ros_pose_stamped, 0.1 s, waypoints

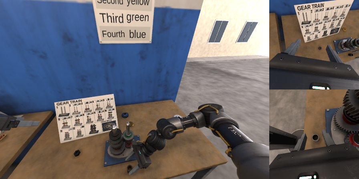R 356 -34 850, -12 69 -71, 99 17 -1, 53. L 514 410 1116, 59 -27 -77, -41 -91 0, 88. Base. Head -11 30. Camera 138 -18 1449, 85 -17 -50, -20 -98 0
right_pose: {position: {x: 0.3556, y: -0.0341, z: 0.8498}, orientation: {x: -0.597, y: -0.706, z: -0.244, w: 0.293}}
right_gripper: {position: 0.0534}
left_pose: {position: {x: 0.5141, y: 0.4096, z: 1.1159}, orientation: {x: 0.919, y: -0.198, z: 0.335, w: 0.073}}
left_gripper: {position: 0.0884}
base: {forward: 0.0000, left: 0.0000, turn_left: 0.000}
head: {pan: -0.199, tilt: 0.522}

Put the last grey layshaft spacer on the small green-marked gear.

right_pose: {position: {x: 0.3556, y: -0.0341, z: 0.8298}, orientation: {x: -0.597, y: -0.706, z: -0.244, w: 0.293}}
left_pose: {position: {x: 0.5148, y: 0.4097, z: 1.1156}, orientation: {x: 0.917, y: -0.203, z: 0.337, w: 0.072}}
base: {forward: 0.0007, left: 0.0000, turn_left: 0.000}
head: {pan: -0.200, tilt: 0.525}
